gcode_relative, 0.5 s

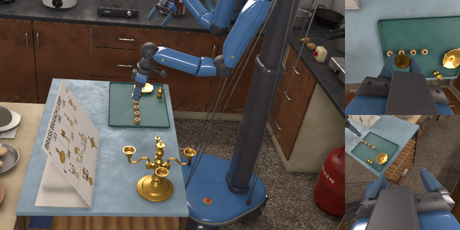R 417 -363 264, 55 50 -67, 67 -74 0, 94. L 528 163 126, 17 -4 -98, -22 -98 1, 43. Base. Camera 640 1757 1126, -15 -81 -56, -99 10 12

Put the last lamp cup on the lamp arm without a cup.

T2 G91 G1 X-22.3 Y126.5 Z38.6 A0.0 B0.0 C0.0 S34.9
